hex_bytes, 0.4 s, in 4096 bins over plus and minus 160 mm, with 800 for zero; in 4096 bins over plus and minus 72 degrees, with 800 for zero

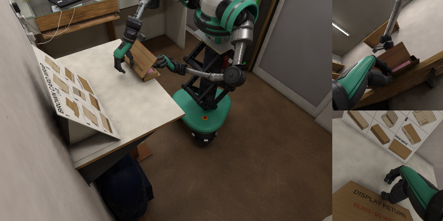R -205 705 875, 13 99 -7, -83 7 -56, 30, tips 15 23 124, 24 69 125, 6 69 125, -10 40 66, -21 39 60. L -91 742 946, -89 7 -46, 5 100 5, 0, tips 15 -41 124, 26 -52 125, 7 -53 124, -10 -43 56, -22 -41 51. Base. Camera 1694, 0 77 64, 100 1 0

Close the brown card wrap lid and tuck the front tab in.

7FB7D47F880080080093080B8197FE800800800800800800800800800800800800800800800800800800FFF800800800800800800800800800800800800800800800800800800
